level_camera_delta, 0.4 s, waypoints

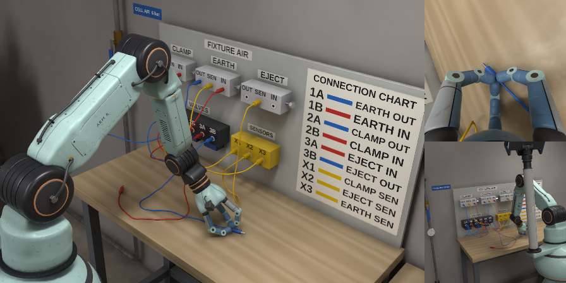R 63 871 1137, 58 77 -26, -70 64 32, 5, tips 0 -9 131, 10 5 133, -9 5 133. Base. Camera 880, 0 46 89, 100 0 0

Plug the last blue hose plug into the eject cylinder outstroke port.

R500472500500500500495t500502499i492497494m508497494 B500500500
